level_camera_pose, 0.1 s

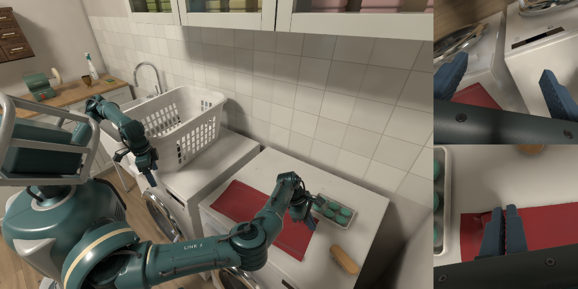R 295 724 467, 44 86 -26, -52 1 -86, 4. L -286 570 613, 10 100 2, -18 0 98, 86. Camera 1614, -4 58 81, 100 7 0
R574681367544586474448501414004 L429642403510600502482500598086

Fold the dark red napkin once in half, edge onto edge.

R574681367545586474448501414007
